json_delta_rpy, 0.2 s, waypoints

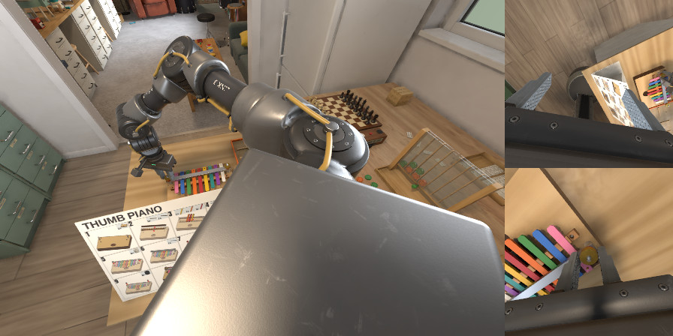R 576 -341 869, 0 0 -100, 97 25 0, 29. L 624 108 1279, 0 0 -100, 0 -100 0, 110. Head -66 52. Camera 81 -69 1500, 25 -56 -79, -91 -41 0

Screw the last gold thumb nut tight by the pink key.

{"right": {"position": {"x": 0.3, "y": -0.3, "z": -0.2}, "rotation": {"roll": 0.0, "pitch": 0.0, "yaw": -0.5}, "grip": 0.18}, "left": {"position": {"x": 0.0, "y": 0.0, "z": -0.5}}, "head": {"pan": 0.1, "tilt": 0.0}}
